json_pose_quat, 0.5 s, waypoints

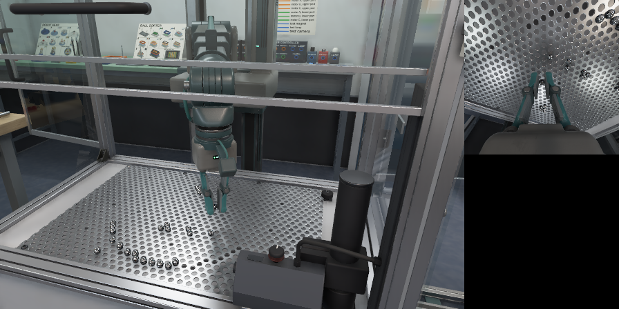R 710 229 47, 0 0 -100, 56 -83 0, 11. Camera 1221 408 382, -88 -25 -39, -27 96 0
{"arm": {"position": [0.710, 0.229, 0.047], "rotation": [0.001, -0.956, -0.293, -0.001], "gripper": 0.011}}

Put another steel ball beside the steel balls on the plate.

{"arm": {"position": [0.620, 0.180, 0.038], "rotation": [-0.001, -0.915, -0.403, 0.001], "gripper": 0.009}}
